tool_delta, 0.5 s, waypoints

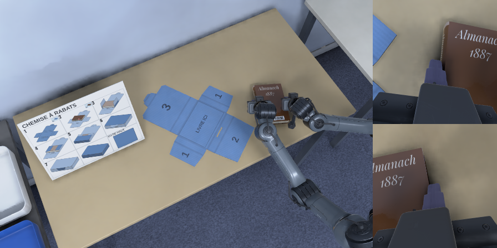R 450 1490 820, -3 79 62, 100 -1 6, 0. L 302 1489 804, -4 79 61, 100 0 7, 0. Base. Camera 1520, 0 90 43, 100 0 0

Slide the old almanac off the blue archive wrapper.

R481492489478500530500 L518506523477500529500 B500500500
